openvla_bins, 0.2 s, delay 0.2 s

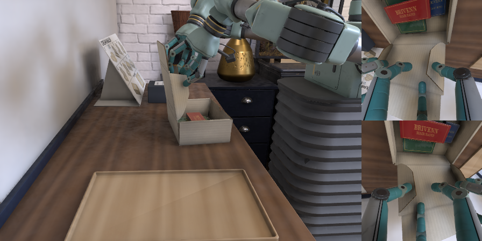R -16 -173 988, -41 91 -8, -10 -13 -99, 49, tips 0 -32 146, 27 16 147, -31 15 147. L 5 -133 877, -52 70 48, 40 70 -59, 49, tips 0 33 147, 27 -16 147, -29 -15 147. Base. Camera 370, 1 -94 -34

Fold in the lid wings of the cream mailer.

128 128 128 128 128 128 82 128 128 128 128 128 128 128 128 128 128 128 128 128 128 128 83 128 127 127 128 128 128 129 129 128 128 128 128
